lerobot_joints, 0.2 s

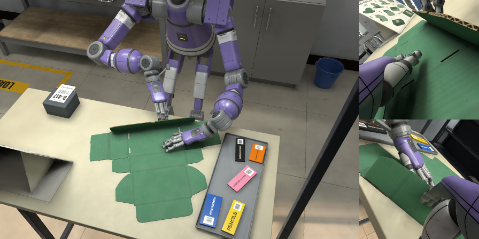R joints 82 33 -74 123 27 -74 52, 455 20 851, 9 5 -99, 84 53 11, 96, tips 15 -12 123, 21 106 124, 4 109 125, -12 108 121. L joints 58 25 -14 75 71 -73 -61, 573 165 767, 9 -19 -98, -43 88 -22, 30, tips 56 -104 75, 27 -144 96, 7 -154 100, -18 -145 97. Torso joints 390. Base. Camera 1414 398 1916, -64 -20 -74, -28 96 -2
{"right_j1.pos": 81.7, "right_j2.pos": 32.7, "right_j3.pos": -73.6, "right_j4.pos": 123.4, "right_j5.pos": 27.2, "right_j6.pos": -74.2, "right_j7.pos": 51.6, "right_grip.pos": 100, "right_thumb_x.pos": 15.0, "right_thumb_y.pos": -12.2, "right_thumb_z.pos": 123.0, "right_index_x.pos": 21.1, "right_index_y.pos": 105.7, "right_index_z.pos": 124.2, "right_middle_x.pos": 3.6, "right_middle_y.pos": 109.1, "right_middle_z.pos": 124.8, "right_ring_x.pos": -12.5, "right_ring_y.pos": 108.4, "right_ring_z.pos": 120.8, "left_j1.pos": 58.2, "left_j2.pos": 25.1, "left_j3.pos": -14.5, "left_j4.pos": 75.0, "left_j5.pos": 71.4, "left_j6.pos": -72.5, "left_j7.pos": -61.0, "left_grip.pos": 31, "left_thumb_x.pos": 55.6, "left_thumb_y.pos": -103.9, "left_thumb_z.pos": 74.5, "left_index_x.pos": 26.7, "left_index_y.pos": -144.0, "left_index_z.pos": 96.4, "left_middle_x.pos": 6.6, "left_middle_y.pos": -153.7, "left_middle_z.pos": 99.6, "left_ring_x.pos": -18.1, "left_ring_y.pos": -145.3, "left_ring_z.pos": 97.0, "t1.pos": 389.8, "forward.pos": 0.0, "left.pos": 0.0, "turn_left.pos": 0.0}

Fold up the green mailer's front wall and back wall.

{"right_j1.pos": 80.1, "right_j2.pos": 37.1, "right_j3.pos": -74.1, "right_j4.pos": 128.8, "right_j5.pos": 25.1, "right_j6.pos": -71.8, "right_j7.pos": 52.0, "right_grip.pos": 100, "right_thumb_x.pos": 14.9, "right_thumb_y.pos": -11.9, "right_thumb_z.pos": 123.1, "right_index_x.pos": 21.1, "right_index_y.pos": 105.6, "right_index_z.pos": 124.3, "right_middle_x.pos": 4.6, "right_middle_y.pos": 111.1, "right_middle_z.pos": 124.8, "right_ring_x.pos": -12.5, "right_ring_y.pos": 107.7, "right_ring_z.pos": 120.8, "left_j1.pos": 58.4, "left_j2.pos": 25.1, "left_j3.pos": -14.8, "left_j4.pos": 74.8, "left_j5.pos": 71.1, "left_j6.pos": -72.7, "left_j7.pos": -61.0, "left_grip.pos": 29, "left_thumb_x.pos": 55.3, "left_thumb_y.pos": -104.0, "left_thumb_z.pos": 74.6, "left_index_x.pos": 26.8, "left_index_y.pos": -143.1, "left_index_z.pos": 97.1, "left_middle_x.pos": 5.6, "left_middle_y.pos": -150.7, "left_middle_z.pos": 104.5, "left_ring_x.pos": -17.8, "left_ring_y.pos": -144.6, "left_ring_z.pos": 97.5, "t1.pos": 389.8, "forward.pos": 0.0, "left.pos": -0.1, "turn_left.pos": 0.0}
